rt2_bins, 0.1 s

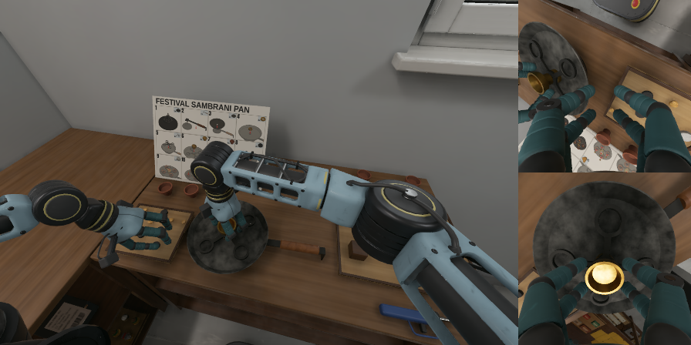R 393 162 99, -1 0 -100, -59 -81 1, 43, tips 19 -30 131, 19 30 131, -19 30 131, -19 -30 131. L 324 314 106, 26 -38 -89, -31 84 -45, 23, tips 19 19 131, 19 -20 131, -19 -19 131, -19 20 131. Base. Head 12 45. Camera 132 20 584, 69 15 -71, 21 -98 0

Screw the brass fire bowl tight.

0 128 128 128 128 128 128 176 128 129 128 128 126 128 128 127 128 128 129 128 128 128 128 128 128 128 202 128 128 128 128 128 128 128 128 128 128 128 128 128 128 128 128 128
